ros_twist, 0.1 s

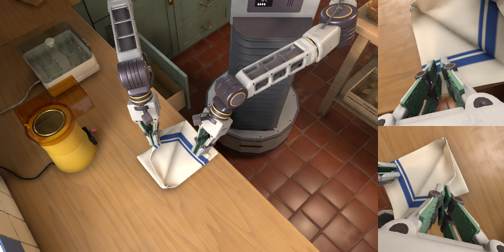R 705 -405 91, 31 13 -94, 10 -99 -11, 2. L 708 -256 31, 37 -37 -86, -72 -70 -1, 10. Camera 1156 -202 907, -52 -10 -85, -9 99 -6

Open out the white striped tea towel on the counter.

right_twist: {linear: {x: 0.000, y: 0.000, z: 0.000}, angular: {x: 0.00, y: 0.00, z: 0.00}}
right_gripper: {position: 0.000}
left_twist: {linear: {x: 0.005, y: -0.003, z: 0.002}, angular: {x: 0.00, y: -0.02, z: 0.00}}
left_gripper: {position: 0.005}
